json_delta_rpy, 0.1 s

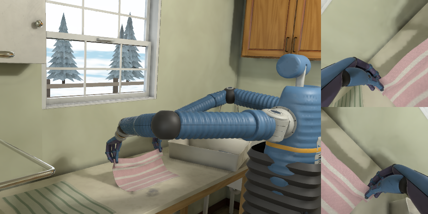R 743 185 127, -1 0 -100, 100 0 -1, 2, tips 14 29 145, 22 47 141, 6 45 143, -11 42 138. L 743 533 131, -1 0 -100, -100 0 1, 2, tips 15 -31 144, 23 -49 142, 6 -47 143, -11 -43 137. Camera -521 1585 703, 66 -73 -16, -73 -68 5

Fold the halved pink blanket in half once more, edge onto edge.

{"right": {"position": {"x": 6.1, "y": 0.0, "z": -5.6}, "grip": 0.00}, "left": {"position": {"x": 6.7, "y": -0.2, "z": -5.9}, "grip": 0.00}}
